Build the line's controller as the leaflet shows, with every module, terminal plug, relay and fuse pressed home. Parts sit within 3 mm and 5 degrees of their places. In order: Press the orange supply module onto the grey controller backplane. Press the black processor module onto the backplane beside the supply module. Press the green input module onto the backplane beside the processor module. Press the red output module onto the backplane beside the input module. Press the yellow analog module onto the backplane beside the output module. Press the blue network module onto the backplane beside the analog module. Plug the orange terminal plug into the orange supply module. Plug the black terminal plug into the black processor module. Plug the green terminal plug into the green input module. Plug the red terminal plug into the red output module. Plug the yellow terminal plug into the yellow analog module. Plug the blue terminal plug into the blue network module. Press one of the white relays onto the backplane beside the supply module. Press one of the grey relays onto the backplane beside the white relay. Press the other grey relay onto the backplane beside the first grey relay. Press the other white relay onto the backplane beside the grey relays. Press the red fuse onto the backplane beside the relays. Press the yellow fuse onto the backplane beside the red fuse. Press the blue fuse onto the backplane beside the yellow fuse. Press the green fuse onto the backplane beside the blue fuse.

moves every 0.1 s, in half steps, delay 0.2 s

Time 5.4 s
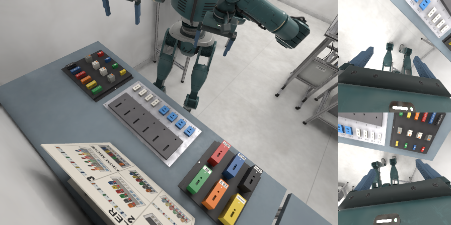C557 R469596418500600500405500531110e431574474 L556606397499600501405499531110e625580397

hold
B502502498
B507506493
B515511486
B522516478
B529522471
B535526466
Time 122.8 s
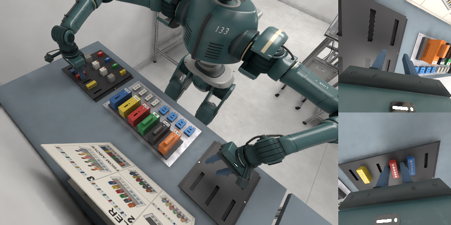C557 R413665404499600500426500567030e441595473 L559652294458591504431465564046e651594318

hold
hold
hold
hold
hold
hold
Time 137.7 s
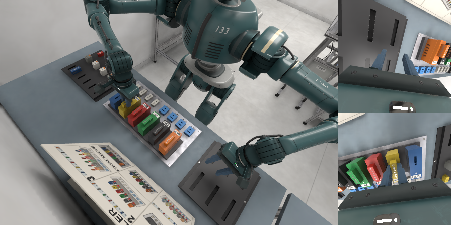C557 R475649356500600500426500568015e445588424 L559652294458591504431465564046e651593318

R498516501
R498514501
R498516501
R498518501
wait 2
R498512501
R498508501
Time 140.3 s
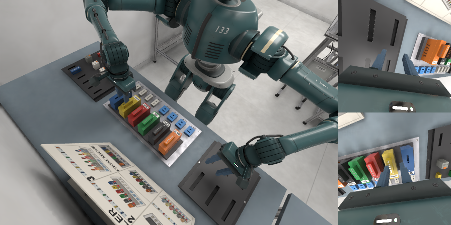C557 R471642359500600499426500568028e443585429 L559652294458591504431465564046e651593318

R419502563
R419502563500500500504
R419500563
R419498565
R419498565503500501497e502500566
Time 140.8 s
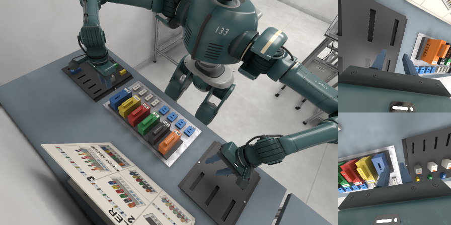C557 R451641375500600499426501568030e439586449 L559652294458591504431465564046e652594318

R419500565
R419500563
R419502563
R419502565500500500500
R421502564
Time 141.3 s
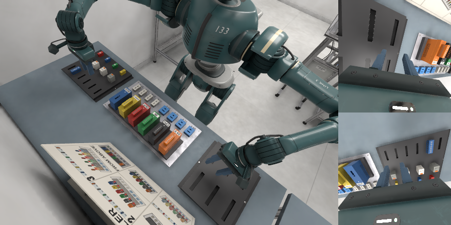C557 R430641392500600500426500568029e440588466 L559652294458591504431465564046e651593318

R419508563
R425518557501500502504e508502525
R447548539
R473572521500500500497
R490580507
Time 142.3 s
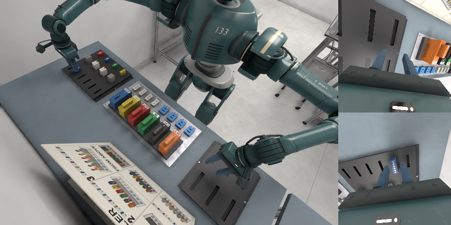C557 R405661411500600500426500567030e442594476 L559652294458591504431465564046e652594318

hold
hold
R500500500
R500500500500500500470
hold
hold
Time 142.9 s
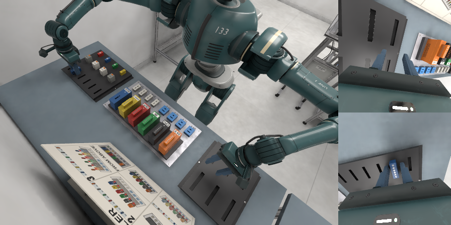C557 R405665411500600500426500567030e442595476 L559652294458591504431465564046e651594318

hold
hold
hold
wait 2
R500494500
R500486500
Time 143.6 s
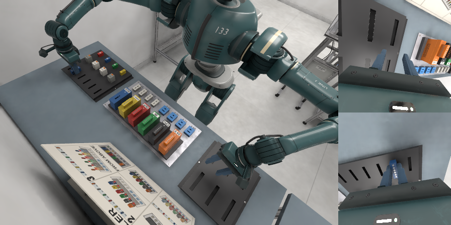C557 R405665411500600500426500567015e442595476 L559652294458591504431465564046e651594318

R500474500
R500464500
R500450500e501482504
R500436500
R506424494
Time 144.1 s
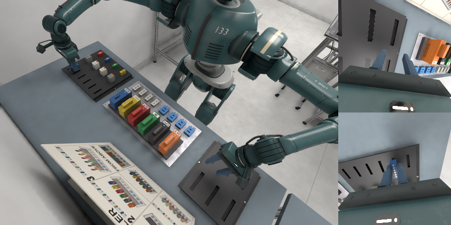C557 R405659411500600500426500567015e442594476 L559652294458591504431465564046e651594318

R517420486
R540440467
R562466451e495484478
R576488441
R580496440
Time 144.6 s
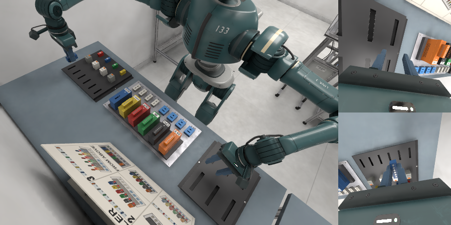C557 R411641407500600500426500567015e442589476 L559652294458591504431465564046e651593318

R582500439
R580502440
R578500440e493490452
R580500440
R578500440
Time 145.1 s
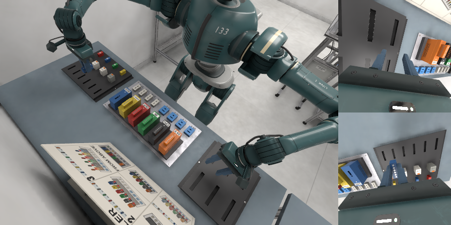C557 R432641391500600500426500567015e440588467 L559652294458591504431465564046e651594318

R578502440
R576500441
R573502444e505492434
R564504451
R557506460
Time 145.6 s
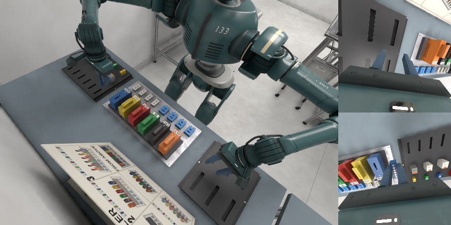C557 R453641375500600500426500567015e439586450 L559652294458591504431465564046e651594318

R541516471
R525522480
R512522490
R505516496
hold
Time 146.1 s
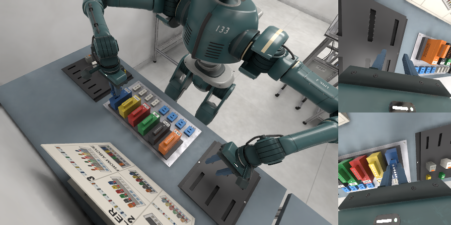C557 R464644366500600500426500567015e441586438 L559652294458591504431465564046e651593318

R500502500
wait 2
R500502500
R500506500
R500508500
R500506500
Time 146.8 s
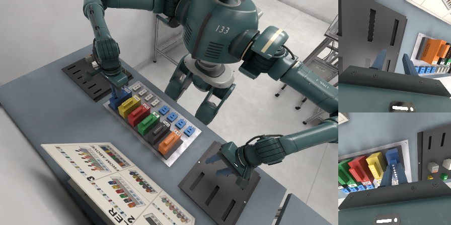C557 R464646366500600500426500567015e441588437 L559652294458591504431465564046e651593318

R502504499
R502506499
R500506500
R500506500
R500508500
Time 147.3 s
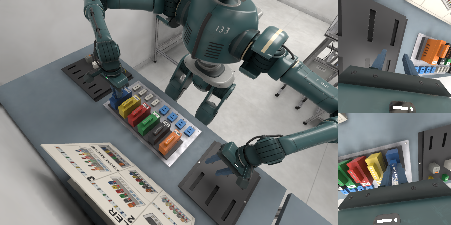C557 R465648366500600500426500567015e441588437 L559652294458591504431465564046e651593318

R500508500
R500510500
R500512500
R500512500
R500514500
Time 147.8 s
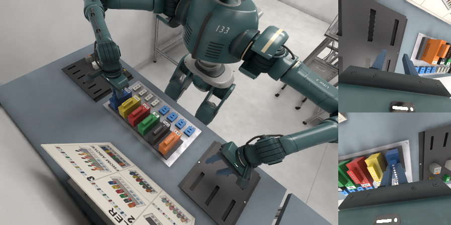C557 R465649366500600499426500568015e441589437 L559652294458591504431465564046e651593318

R500516500
R500514500
R500514500
R500516500
hold
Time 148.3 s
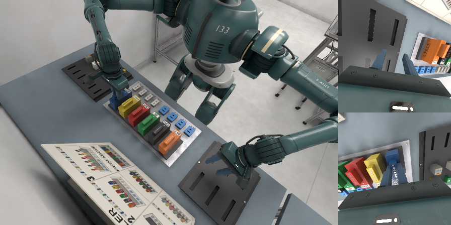C557 R465650366500600500426500568015e441590437 L559652294458591504431465564046e651593318

hold
R500510500
R500504500
R500500500
R500496500
R500494500
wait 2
R500494500500500500514
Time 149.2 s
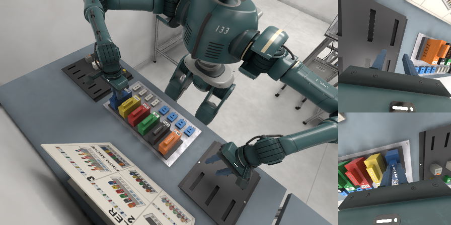C557 R465650366500600500426500568015e441590437 L558652294458591504431465564046e651593318

R500494500500500500513
hold
hold
hold
hold
hold
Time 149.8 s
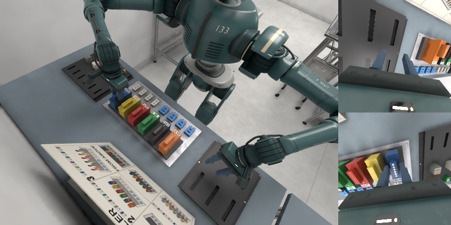C557 R464649366500600500426500568028e441589437 L559652294458591504431465564046e651593318

R500492500e501488497
R501482502
R497472509
R489466520
R480470536
R470482553500500500503
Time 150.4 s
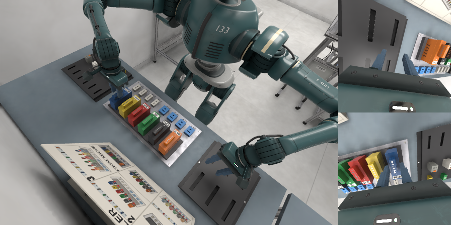C557 R464645367500600500426500567028e441587438 L559652294458591504431465564046e651593318

R461492571
R454498581500500500505
R451500584
R451500584503500501503
R451500584
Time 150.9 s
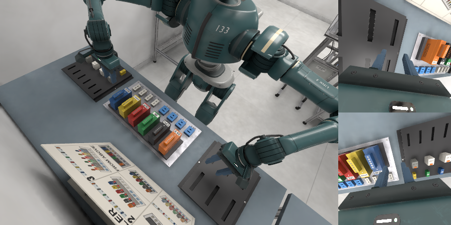C557 R455641384500600499426501568035e439586455 L559652294458591504431465564046e651593318

R451500584500500500500
R453506584
R457518578
R471546555
R484570528
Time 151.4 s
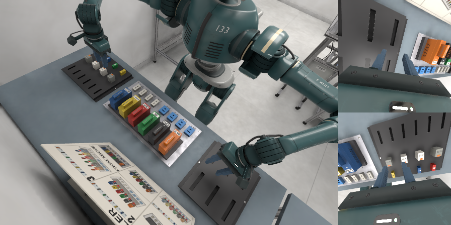C557 R442642406500600499426500567038e443589479 L559652294458591504431465564046e651593318

R493574511
R497566503
R500552500
R502538499
R500526500e496500495
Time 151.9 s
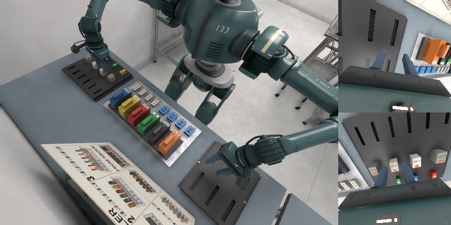C557 R439658412500600500426500567038e446593486 L559652294458591504431465564046e651593318

R499516498
hold
hold
hold
R501500502500500500462
hold
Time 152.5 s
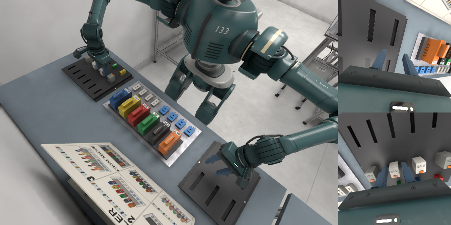C557 R439663411500600500426500568038e445594485 L559652294458591504431465564046e651594318

R500500500
hold
hold
hold
hold
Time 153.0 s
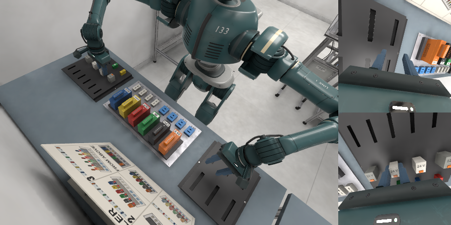C557 R439663412500600500426500568021e445594485 L559652294458591504431465564046e651594318

hold
R500494500
R500486500
R500474500
R502464499
R502450499
R507440496
R528442481
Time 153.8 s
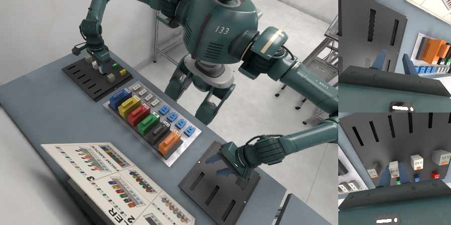C557 R439658411500600499426500567021e446593486 L559652294458591504431465564046e651594318

R551454463
R569474452e482484447
R577490445
R580500442
R580502442
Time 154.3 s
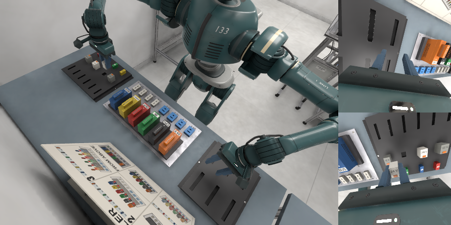C557 R448646405499600500426500568021e443590480 L559652294458591504431465564046e651594318

R580502442
R580502442e493488408
R580500442
R582498441
R580500442
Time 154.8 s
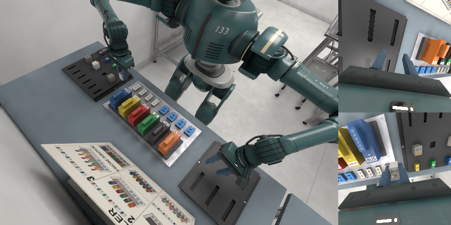C557 R469646389499600500426500568021e439588458 L558652294458591504431465564046e651593318

R578502442
R581502444e526492402
R581500444
R580498442
R580500442
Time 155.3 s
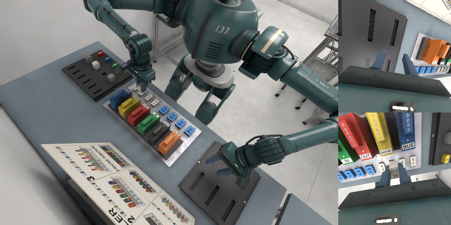C557 R491646374499600500426500568021e443586431 L559652294458591504431465564046e651593318

R580500442
R580500442
R580500442e562496424
R581502444
R579500444
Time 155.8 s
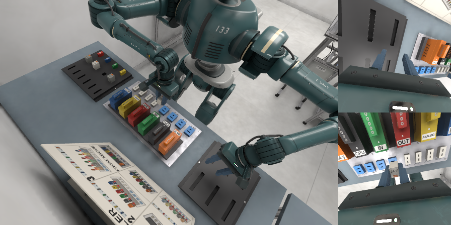C557 R512646358499600500426499568021e456586406 L559652294458591504431465564046e651593318

R578498442
R578500442
R575508445
R558524459
R540540473e542516479
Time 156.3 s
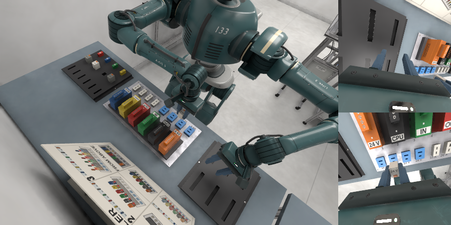C557 R534646343499600500426499568021e475587389 L558652294458591504431465564046e651594318

R519546486
R506540494
R500528500
R498518501
hold
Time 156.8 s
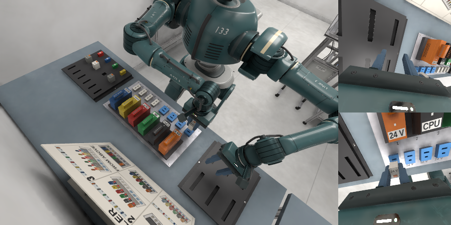C557 R543655336500600500426500568021e486592383 L559652294458591504431465564046e651594318

hold
hold
R497502499
R495506497
R497506499
R500506500
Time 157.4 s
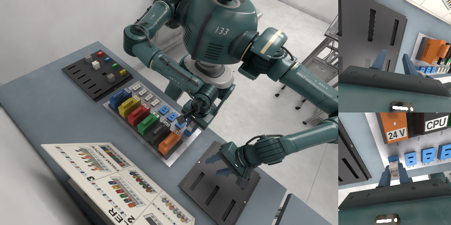C557 R543658336500600500426500567021e485593383 L559652294458591504431465564046e651594318

R500506500
R500506500
R500506500
R500508500
R500508500
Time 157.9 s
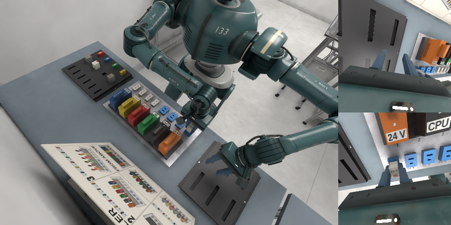C557 R542660336500600500426500567021e485594383 L559652294458591504431465564046e652594318

R498510501
R498510501
R498512501
R498514501
R498514501
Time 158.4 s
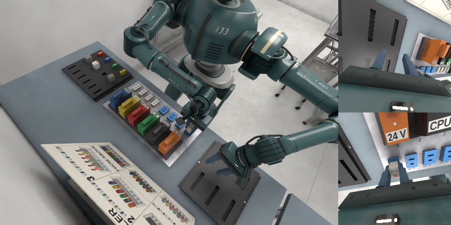C557 R543660336500600499426500568021e485594383 L559652294458591504431465564046e651594318

R498516501
R498514501
R498514501
R498516501
hold
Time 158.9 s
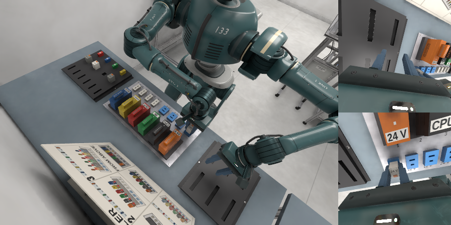C557 R543662336500600499426500568021e485595383 L559652294458591504431465564046e651594318

hold
R498510501
R498504501
R498500501
R498496501
R498494501
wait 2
R498494501500500500515
hold
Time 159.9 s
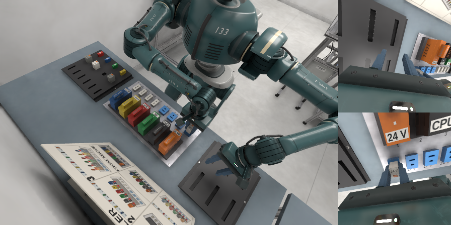C557 R543662336500600499426500568021e485595383 L559652294458591504431465564046e651594318

hold
hold
hold
hold
R500492500
R500480500
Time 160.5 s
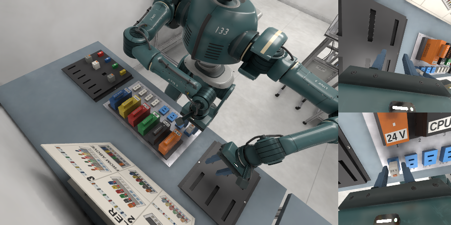C557 R542661336500600499426500568036e485595383 L559652294458591504431465564046e651594318

R499466503
R495458506
R481454514e478468511
R462456526
R440474542
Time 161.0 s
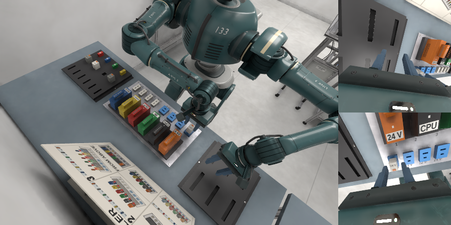C557 R542653337500600499426500567036e484592384 L559652294458591504431465564046e651594318

R424490553
R415498558
R415500558
R417502557e431494567
R415502558503500501500
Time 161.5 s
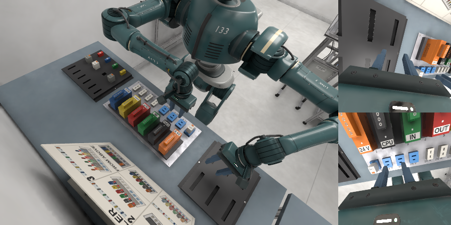C557 R524648350500600499426501568036e467587395 L559652294458591504431465564046e651594318

R415502558
R415502558502500499504
R418502559
R418500559501500502500e455498591
R416500559501500502497
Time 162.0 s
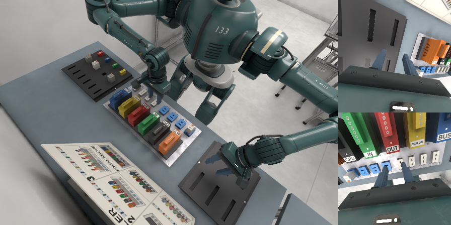C557 R501649365500600500426501568040e450587415 L559652294458591504431465564046e651594318

R420500558
R420502558
R419500556
R417500557e491498599
R419502556 Le500502500
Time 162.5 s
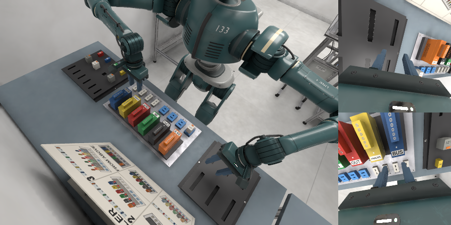C557 R480649381500600499426500568037e440588441 L559653294458591504431465564046e651593318

R419500556
R417502557
R423512555
R433522546
R456542528
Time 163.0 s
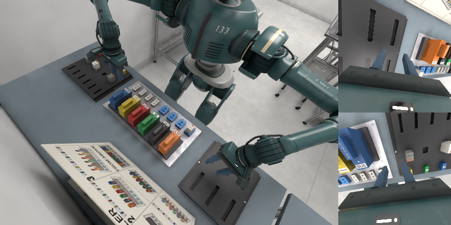C557 R458649396500600499426500568037e440588467 L559652294458591504431465564046e651593318

R479556515
R493552504
R498540501
R500524500
R500514500
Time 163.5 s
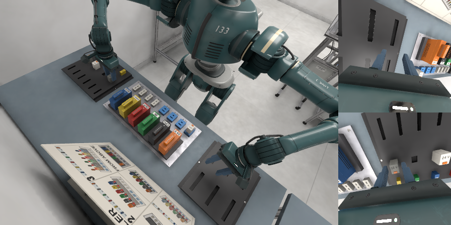C557 R450661401500600500426500568037e442593475 L559652294458591504431465564046e651593318

R500506500
hold
hold
R502500499500500500463
hold
hold
